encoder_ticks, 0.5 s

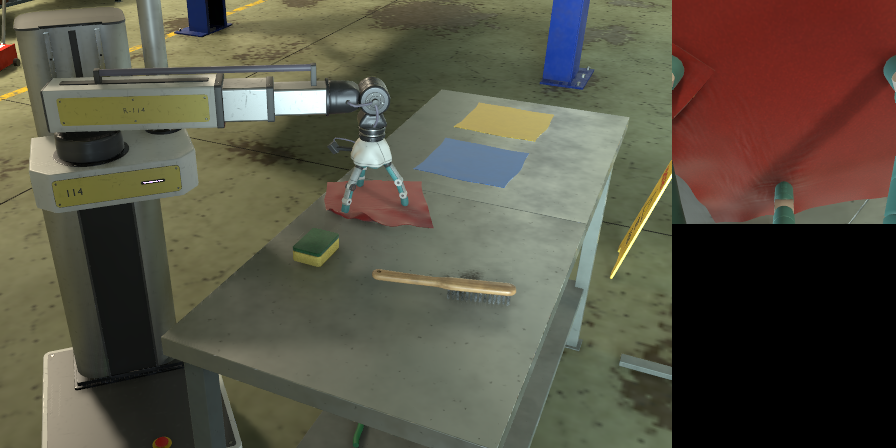R joints -76 88 96 0 -90 -40, 202 604 15, 0 0 -100, -44 90 0, 142, tips 0 -82 146, 71 41 147, -71 41 146. Torso joints 632. Camera 1637 34 792, -83 28 -48, 32 95 0
1185,88,96,2047,1021,1589,142,0,-82,146,71,41,147,-71,41,146,632

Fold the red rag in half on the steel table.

1188,86,94,2047,1021,1586,142,0,-83,146,71,41,147,-71,41,147,632
